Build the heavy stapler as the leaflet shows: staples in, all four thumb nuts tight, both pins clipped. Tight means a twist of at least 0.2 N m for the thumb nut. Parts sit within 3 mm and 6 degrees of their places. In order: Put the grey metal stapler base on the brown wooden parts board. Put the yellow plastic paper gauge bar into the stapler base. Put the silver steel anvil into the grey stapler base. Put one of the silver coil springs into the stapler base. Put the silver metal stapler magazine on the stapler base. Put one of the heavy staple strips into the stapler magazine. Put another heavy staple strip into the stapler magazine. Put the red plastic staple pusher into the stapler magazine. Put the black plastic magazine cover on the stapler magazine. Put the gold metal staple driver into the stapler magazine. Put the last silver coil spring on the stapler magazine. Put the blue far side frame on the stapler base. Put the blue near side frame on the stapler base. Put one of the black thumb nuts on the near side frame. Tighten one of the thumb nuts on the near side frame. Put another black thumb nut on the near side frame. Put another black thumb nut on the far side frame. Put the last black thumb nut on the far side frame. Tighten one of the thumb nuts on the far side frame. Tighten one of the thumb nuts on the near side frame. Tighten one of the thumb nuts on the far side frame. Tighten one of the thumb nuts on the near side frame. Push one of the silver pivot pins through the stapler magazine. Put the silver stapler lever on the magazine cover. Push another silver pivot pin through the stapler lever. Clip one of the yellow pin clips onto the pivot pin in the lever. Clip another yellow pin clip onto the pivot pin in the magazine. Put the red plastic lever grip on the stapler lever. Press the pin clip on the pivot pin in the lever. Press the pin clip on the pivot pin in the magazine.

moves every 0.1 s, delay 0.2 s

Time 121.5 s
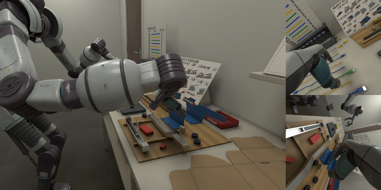C517 R538567418557576530454499589026t521526653i522590654m509554592e413539385 L453563594500600500407500464049t521490653i521395655m509446593e355565653

R508519504
R505513503499500500500
R502506502
hold
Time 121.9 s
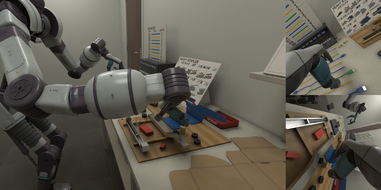C517 R541576420557577530455499589026t521526653i522590654m509554592e416542390 L453563594500600500407500464049t521490653i521395655m509446593e355565653

hold
hold
hold
R500501500
R501503500
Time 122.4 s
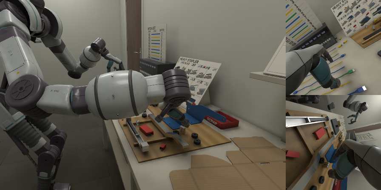C517 R541577421557577529455500589026t521526653i522590654m509554592e417542390 L453563594500600500407500464049t521490653i521395655m509446593e355565653

R502506501
R503508503
R503510504
R503511503
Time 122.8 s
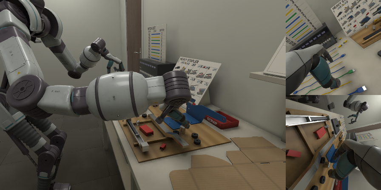C517 R542579421557577529455500589026t521526653i522590654m509554592e417542391 L453563594500600500407500464049t521490653i521395655m509446593e355565653

R502511502
R503510502
R502510502
R502510501
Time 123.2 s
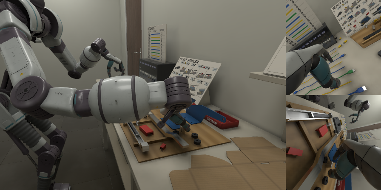C517 R543583422557577529455500589026t521526653i522590654m509554592e418544393 L453563594500600500407500464049t521490653i521395655m509446593e355565653

R501508500
R502504500
hold
hold
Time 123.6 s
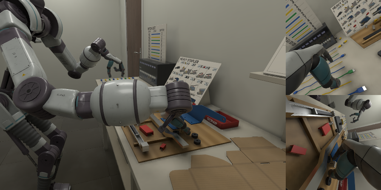C517 R544587422557577529455500589026t521526653i522590654m509554592e419545394 L453563594500600500407500464049t521490653i521395655m509446593e355565653

R500501500
hold
hold
Rt500504500i500497500
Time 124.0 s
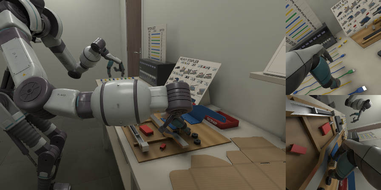C517 R544587422557577529455500589026t521526653i522590654m509554592e419545394 L453563594500600500407500464049t521490653i521395655m509446593e355565653

Rt500505500i500496500
Rt500505500
Rt500504500i500496500
Rt500504500i500496500
Rt500504500
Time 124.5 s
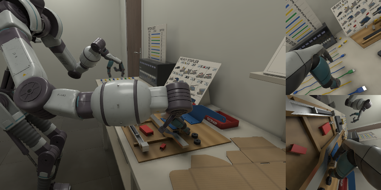C517 R544587422557577529455500589020t521530653i522587654m509554592e419545395 L453563594500600500407500464049t521490653i521395655m509446593e355565653

Rt500504500i501496500
Rt500504500i501496500
Rt500504500i501496500
Rt500504500i500496500
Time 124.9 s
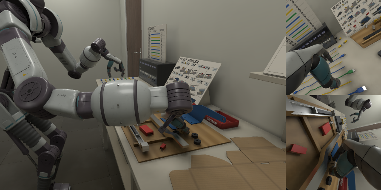C517 R544587422557577529455500589014t522535653i523583655m509554592e419545395 L453563594500600500407500464049t521490653i521395655m509446593e355565653

Rt499500500i499500500
Rt500506498i500495498m500500499
Rt501512497i502489497m500499496
Rt502516495i503485495
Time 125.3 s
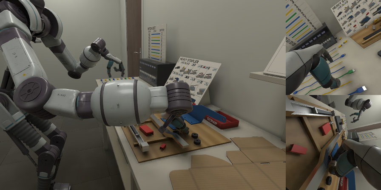C517 R544587422557577529455500589010t521537654i523581655m509554592e419545395 L453563594500600500407500464049t521490653i521395655m509446593e355565653

Ri502485496m500500496
Rm500500496
Rm500500496
Rm500500496
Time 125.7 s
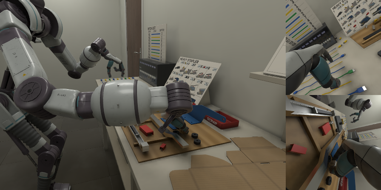C517 R544587422557577529455500589007t522539653i524579654m509554589e419545395 L453563594500600500407500464049t521490653i521395655m509446593e355565653

Rm500500496
R500499500
R500497500m500500496
R499495500
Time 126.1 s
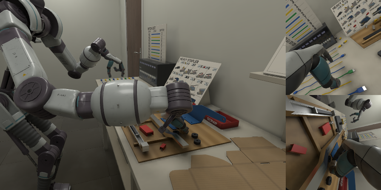C517 R544587422557577529455500589008t522539652i523579654m509554584e419545395 L453563594500600500407500464049t521490653i521395655m509446593e355565653

R500492500
R500489501m500502498
R500486501
R499485500
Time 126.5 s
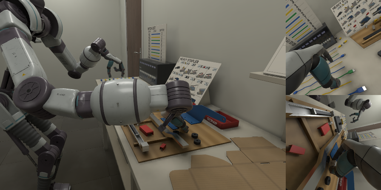C517 R544585422557577529455500589008t522539652i523580654m509554580e419544394 L453563594500600500407500464049t521490653i521395655m509446593e355565653

R499486500
R500487500
R500491500
R501494499
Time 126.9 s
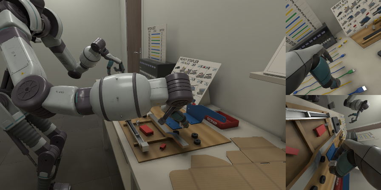C517 R544579422557577529455500589009t522539652i523580654m509556578e419543393 L453563594500600500407500464049t521490653i521395655m509446593e355565653

hold
R500499500
hold
hold
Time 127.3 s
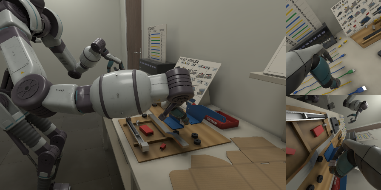C517 R544577422557577529455500589009t522539652i523580654m509556578e420542392 L453563594500600500407500464049t521490653i521395655m509446593e355565653

hold
R497494501499500502500
R492486502498500504500
R485473505496500507500e497487487
R478464509495500510500
R475456512494500512500
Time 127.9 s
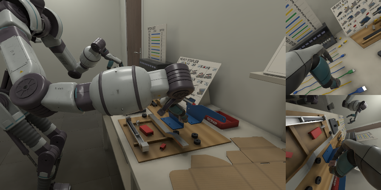C517 R542573423554579528455500589009t522539652i523580654m509556578e419541391 L453563594500600500407500464049t521490653i521395655m509446593e355565653

R473457516493500514500
R472467526494500514500
R471481536495501513500
R471494544495501512500
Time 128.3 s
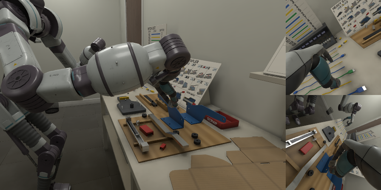C517 R531557428540589519456501590009t522539652i523580654m509556578e419534386 L453563594500600500407500464049t521490653i521395655m509446593e355565653

R473499547496501511500
R472502549496501511500
R472502548496502511500
R472502548496502511500
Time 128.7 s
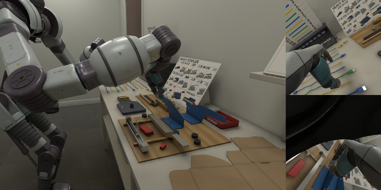C517 R519555445526596512457500590008t522539652i523580654m509556578e420535387 L453563594500600500407500464049t521490653i521395655m509446593e355565653

R473503548497501511500
R473504548497501510500
R473504547496502510500
R473503547496502510500
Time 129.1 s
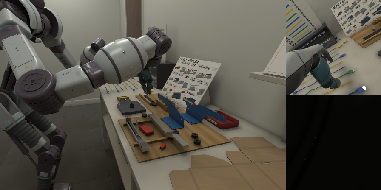C517 R507556465512599506460500591008t522539652i523580654m509556578e423538392 L453563594500600500407500464049t521490653i521395655m509446593e355565653

R473502547496502511500e512508520
R473502547497501511500
R474502547497501510500e514501518
R474504547496502510500e515497516
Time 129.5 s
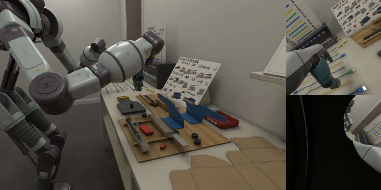C517 R496557484498600499463500593008t522539652i523580654m509556578e427542400 L453563594500600500407500464049t521490653i521395655m509446593e355565653

R475504548496502510500
R477509548497501509500
R480513548498500508500
R481515548498500508500
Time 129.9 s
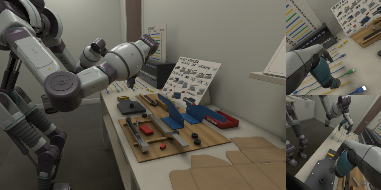C517 R485559503484598493464500593008t522539652i523580654m509556578e434543408 L453563594500600500407500464049t521490653i521395655m509446593e355565653

R482516549498500508500
R483516549498501507500
R484516548498501507500
R483516548497500507500
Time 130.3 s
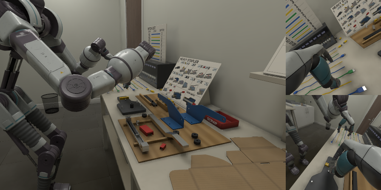C517 R477565523473596490464500593008t522539652i523580654m509556578e438548422 L453563594500600500407500464049t521490653i521395655m509446593e355565653

R482517549497500507500
R483518549498500506500
R484519548498500506500
R486519541498500506500e502507532
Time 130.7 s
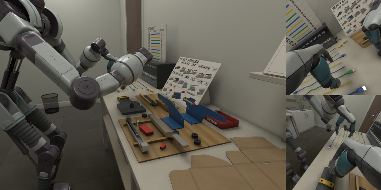C517 R470572542463592486465500594008t522539652i523580654m509556578e441553438 L453563594500600500407500464049t521490653i521395655m509446593e355565653

R489521531499500505500
R494521517t501513497i503484496
R498519506
R500518500
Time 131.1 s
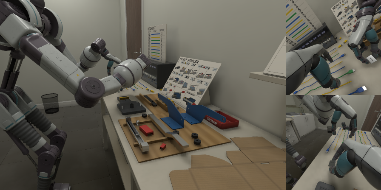C517 R465580558456588483464500593008t522539652i523580654m509556578e442557452 L453563594500600500407500464049t521490653i521395655m509446593e355565653

R500517499
R500513500t502515496i502486496
R500508500
R499504500
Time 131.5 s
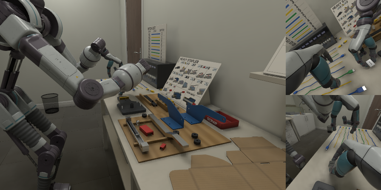C517 R465587558456588484464499593009t521538653i524578655m509556578e440559454 L453563594500600500407500464049t521490653i521395655m509446593e355565653

R499502500
hold
hold
R500500500t501508498i500493498
Rt501500500i500499500
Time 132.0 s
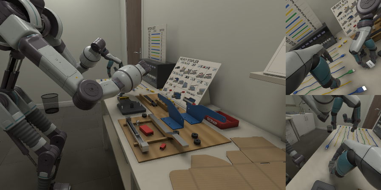C517 R465589558456588484464499593009t521538653i524578655m509556578e439560454 L453563594500600500407500464049t521490653i521395655m509446593e355565653

Rt500499500i500501500
hold
Rt500499500i500501500
Rt500499500
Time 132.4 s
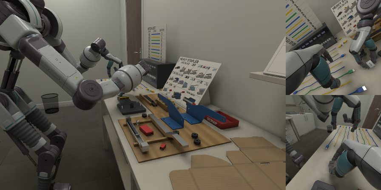C517 R464589558456588484464499593011t521536653i524580655m509556578e439560453 L453563594500600500407500464049t521490653i521395655m509446593e355565653

Rt500495500i500505500m500500501
Rt500490500i499509500m500499506
Rt500487500i498510500m500499507
Rt500492500m500500507
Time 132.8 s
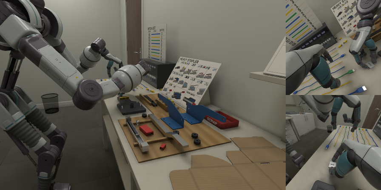C517 R465589558456588484464499593015t521534653i524583655m509556579e439560453 L453563594500600500407500464049t521490653i521395655m509446593e355565653

Rt500497500m499500507
Rm499500507
Rm500499506
Rm500500502
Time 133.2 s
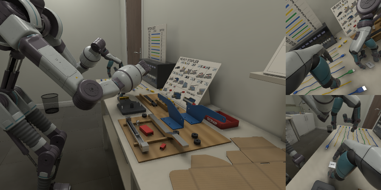C517 R465589558456588484464499593029t521524653i522591655m509555588e439560453 L453563594500600500407500464049t521490653i521395655m509446593e355565653

Rm500500501
Rm500500501
Rt501501500
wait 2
R501496501
R502491501
R503483501
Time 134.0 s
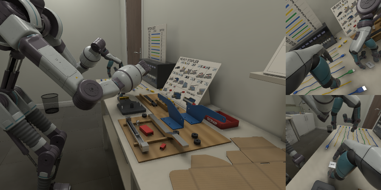C517 R465589558456588484464499593028t522525653i522592655m509554593e439560453 L453563594500600500407500464049t521490653i521395655m509446593e355565653

R504477500
R505473494500502499500
R506473486500504497500
R507475475500508493500
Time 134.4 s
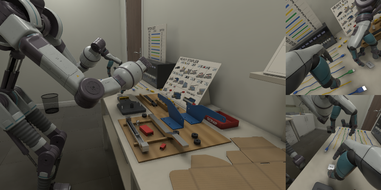C517 R466581558456588484465499594028t522525653i522592655m509554593e441558454 L453563594500600500407500464049t521490653i521395655m509446593e355565653

R508477466501511490500
R507480459501513489500
R507482457501514489500
R506484456501514489500
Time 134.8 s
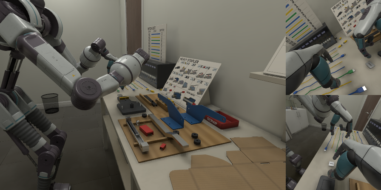C517 R469572548465593489477502597028t522525653i522592655m509554593e441555443 L453563594500600500407500464049t521490653i521395655m509446593e355565653

R506484456501513488500
R507483456501513488500
R508483457501513488500
R507483458501514489500
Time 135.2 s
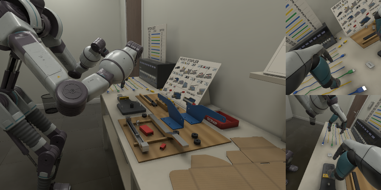C517 R472565530480598496496503600028t522525653i522592655m509554593e433553421 L453563594500600500407500464049t521490653i521395655m509446593e354565653

R507482459501514489500
R505483459500514491500
R505485460500515493500
R505489461500516496500
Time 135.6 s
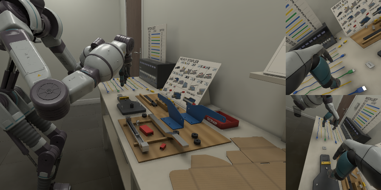C517 R476558513495600500516501599028t522525653i522592655m509554593e424549402 L453563594500600500407500464049t521490653i521395655m509446593e354565653

R505491462500517498500
R504493462500518500500
R504493463500519500500
R503493463500518500500
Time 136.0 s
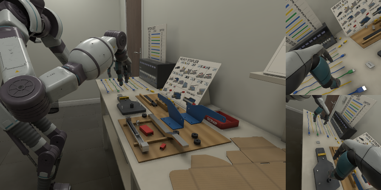C517 R477553497500600501539499592028t522525653i522592655m509554593e413543387 L453563594500600500407500464049t521490653i521395655m509446593e354565653

R502492463499518500500
R503493462499518500500
R504494462500518500500
R505494461500518500500
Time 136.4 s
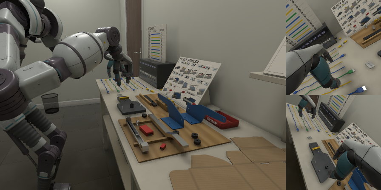C517 R478550482500600500561500579028t522525653i522592655m509554593e402535376 L453563594500600500407500464049t521490653i521395655m509446593e355565653

R505493461499518500500
R505492461499518500500
R504492462500518500500
R504492463500518500500e478476483
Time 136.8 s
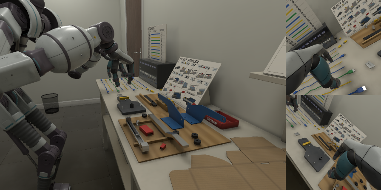C517 R480547466500600500579500561028t522525653i522592655m509554593e392526366 L453563594500600500407500464049t521490653i521395655m509446593e355565653

R503493466499516500500
R503495474499512500500
R502497483499508500500
R501500492
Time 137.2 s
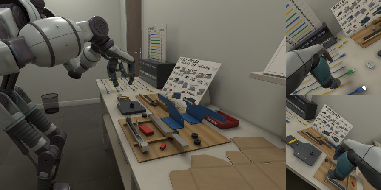C517 R481544452500600501592500540028t522525653i522592655m509554593e383516359 L453563594500600500407500464049t521490653i521395655m509446593e355565653

hold
R500500500
hold
R500500500500501500500
hold
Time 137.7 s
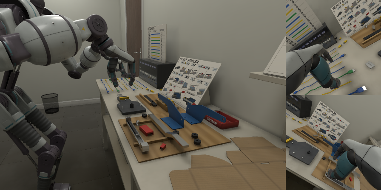C517 R482544449500600500593500536028t522525653i522592655m509554593e380513357 L453563594500600500407500464049t521490653i521395655m509446593e355565653

R500500500500500500500
Li500499500
Lt500506501i500493501
Lt500514501i500484500
Lt500519500i500479498
